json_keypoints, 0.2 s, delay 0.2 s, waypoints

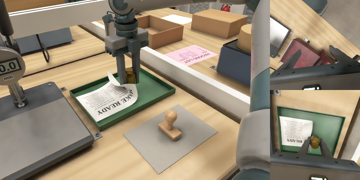R 341 -682 45, 0 0 -100, -69 -72 0, 40. L 678 -80 245, 0 0 -100, 0 100 0, 128. Camera 213 -121 409, 16 -81 -57, -98 -17 -3
{"right": {"points": [340.9, -682.0, 164.5, 361.6, -660.1, 44.5, 319.7, -703.7, 44.6]}, "left": {"points": [678.5, -79.9, 365.0, 678.0, -5.7, 245.1, 678.2, -153.7, 244.8]}}

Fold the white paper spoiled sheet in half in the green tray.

{"right": {"points": [325.9, -697.8, 163.8, 359.1, -663.6, 51.4, 328.3, -695.6, 41.7]}, "left": {"points": [677.8, -80.4, 365.1, 677.6, -6.3, 245.2, 677.6, -154.3, 245.1]}}
